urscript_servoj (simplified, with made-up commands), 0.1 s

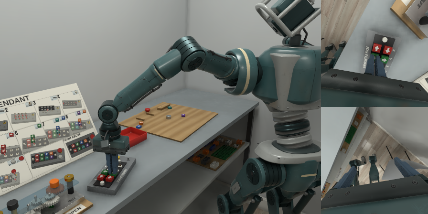R joints 74 52 -55 125 95 -114 71, 358 -213 204, 0 0 -100, 0 -100 0, 110. L joints 58 134 -119 74 -45 52 74, -107 708 51, -1 0 -100, 41 91 -1, 5. Torso joints 379. Base. Camera -919 695 549, 93 -17 -33, -18 -98 0
right: servoj([1.2984, 0.9113, -0.9637, 2.1771, 1.6559, -1.9850, 1.2324])
right: rq_move(0)
left: servoj([1.0081, 2.3311, -2.0759, 1.2962, -0.7935, 0.9067, 1.2907])
left: rq_move(242)
set_torso([0.379])
set_base([0.000, 0.000, 0.0000])

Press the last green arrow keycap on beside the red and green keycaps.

right: servoj([1.2982, 0.9125, -0.9630, 2.1768, 1.6564, -1.9849, 1.2310])
left: servoj([0.9864, 2.3430, -2.0549, 1.3071, -0.7904, 0.9173, 1.2919])
left: rq_move(237)
set_base([0.000, 0.000, -0.0001])
